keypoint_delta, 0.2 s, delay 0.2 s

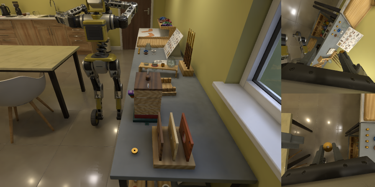R -375 280 1917, -10 91 41, 97 0 25, 27. L -483 289 1927, 72 68 -9, 68 -68 27, 75. Base. Camera 653, 0 55 84, 100 0 0

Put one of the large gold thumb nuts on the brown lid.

R500499498526500508474500494 L500499499499501499499501500 B392500502
